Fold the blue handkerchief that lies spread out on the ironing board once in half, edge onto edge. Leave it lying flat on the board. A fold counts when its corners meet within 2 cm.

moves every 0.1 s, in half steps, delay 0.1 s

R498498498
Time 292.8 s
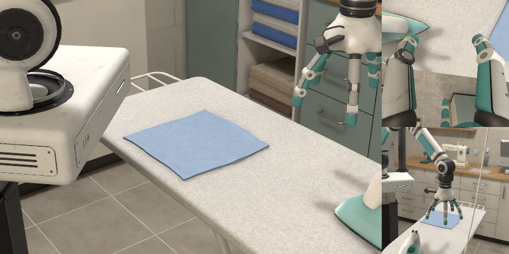C527 R567613502500600500515500599158t500410647i585472647m553573647r447573647l415472647e489491472

R487498496t500504500i496501500m498497500r502497500l504501500
R468498491t500507500i493502500m496494500r504494500l507502500
R445498487t500510500i491503500m494492500r506492500l509503500
R428498482t500510500i491503500m494492500r506492500l509503500
R415498478t500508500i491503500m494492500r506492500l510503500
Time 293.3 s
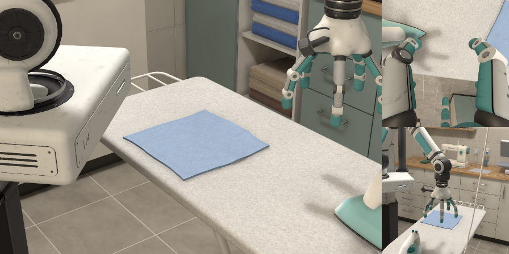C527 R559613500500600500515500599145t500420647i577475647m547565647r453565647l423475647e485488471

R409500477t500506500i490503500m494492500r506492500l510503500
R405502478t500505500i490504500m494491500r506491500l510504500
R403504478t500506500i490504500m494491500r506491500l510504500
R402504476500498500500t500507500i490503500m494491500r506491500l510504500
R404506476t500507500i489503500m493491500r507491500l510503500
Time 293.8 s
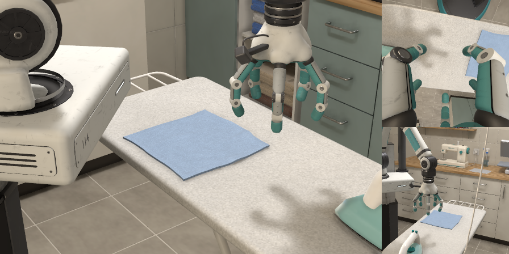C527 R533614494500600500515500599116t500430647i562480647m538552647r462552647l439480647e468480466

R404508476t500508500i489503500m493491500r507491500l511503500
R404512476t500508500i489504500m493491500r507491500l511503500
R407516478t500509500i489504500m493491500r507491500l511504500
R424516483t500508500i489504500m493491500r507491500l511504500
R459508489t500509500i489503500m493491500r507491500l511504500
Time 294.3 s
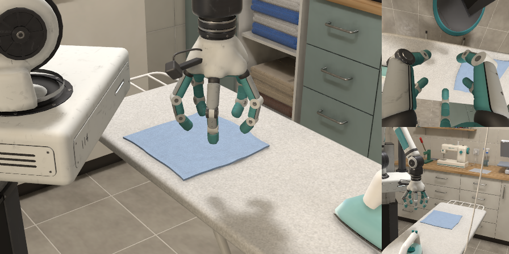C527 R508617488501600500514500599085t500443647i545485647m528539647r472539647l455485647e452475460

R489502496t500510500i489503500m493490500r507490500l511503500
Rt500511500i489504500m493491500r507491500l511503500
Rt500511499i494502499m497495499r503495499l506502499
Rt500511499i495502499m498496499r502496499l505502499
Rt500511500
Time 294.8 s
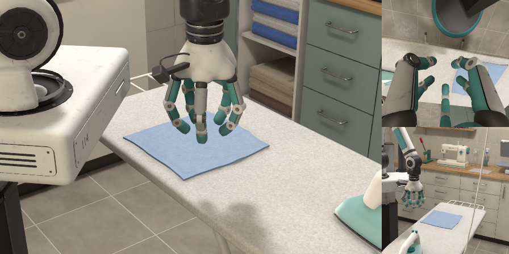C527 R505618488500600500514500599055t500460647i531490647m519527647r481527647l469490647e450475459

Rt500503499i493502498m495494498r505494498l507502498
R499496496t500512495i479507491m487482491r513482491l521507491
Rt500502501i501500501m500501501r500501501l499500501
Rt500505499i497501499m498498499r502498499l503501499
Rt500497502i511496504m507509504r493509504l489496504
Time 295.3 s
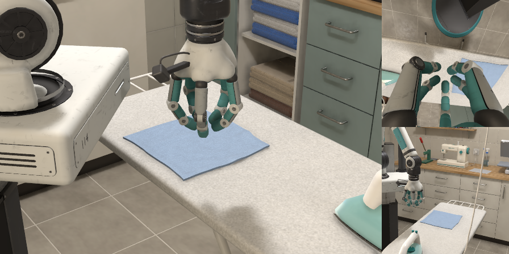C527 R505618487500600500514500599033t500471645i521493644m513518644r487518644l479493644e449475458

Rt500498501
R496500503
R491504516
R485508533
R480520548
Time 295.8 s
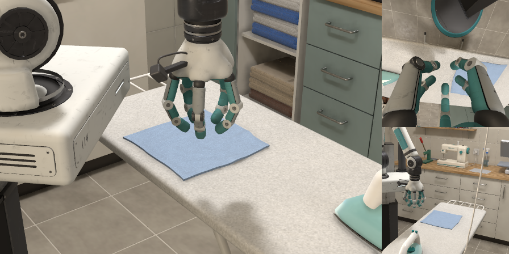C527 R503619490500600500514500599045t500469647i529490646m518524646r482524646l471490646e450475459

R478532559
R476546561
R478558559
R482562548
R485560533
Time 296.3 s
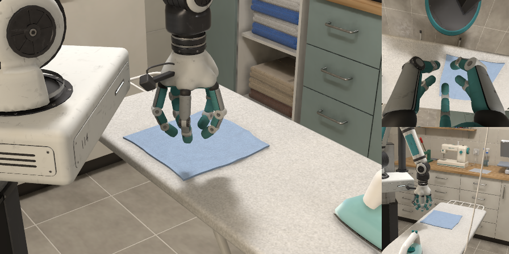C527 R498631506500600499514501599045t500469647i529490646m518524646r482524646l471490646e460478471

R491550516
R495536505
R498518500
hold
hold
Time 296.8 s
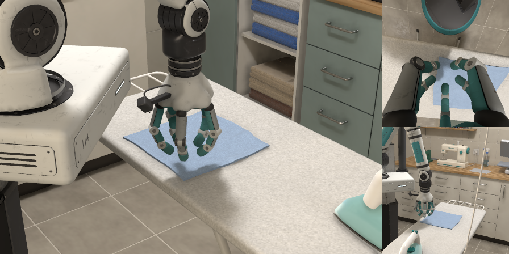C527 R496641510500600499514501599045t500469647i529490646m518524646r482524646l471490646e469484482

R500500498
R498512498
R496524501
R496534501
R498538498
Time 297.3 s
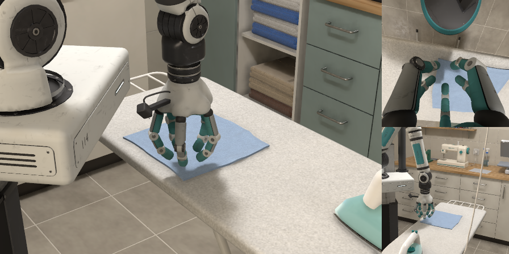C527 R496645510500600500514500599045t500469647i529490646m518524646r482524646l471490646e471486485

R499534496
R499528496
R498520498
R498514498
Rm500501501r500501501
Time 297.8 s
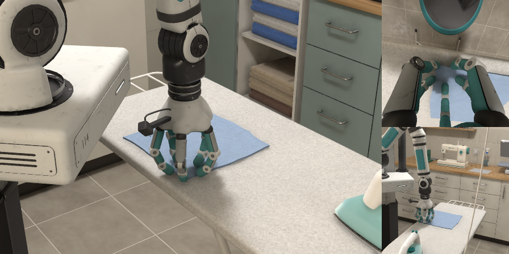C527 R496652510500600500514500599045t500469647i529490646m518524646r482524646l471490646e477491491

R497508496500502502500
Rm500502501r500502501
hold
Rt500501500i499501500m499501501r501501501l501501500
R497506496t500505500i496502500m498498501r502498501l504502500
R497504496
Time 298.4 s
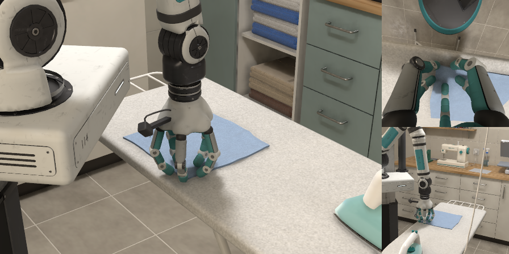C527 R496653510500600501515499599045t500469646i529491646m518524646r482524646l471491646e477492491

Rt500505500i496501500m497498501r503498501l504501500
R497506496t500505500i496501500m496497500r504497500l504501500
Rt500505500i496501500m496497500r501501500l504501500
Rt500505500i496501500m499501500l504501500
Rt500505500i496501500l505501500
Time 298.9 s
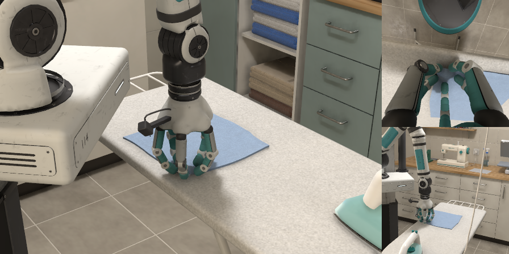C527 R496652511500600501515499599037t500477647i523493646m517521647r482522646l477493647e477491491

Rt500505500i496501500l505501500
Rt500505500i495502500l505502500
Rt500505500i495502500l505502500
Rt500505500i495502500l505502500
Rt500505500i495502500l506502500
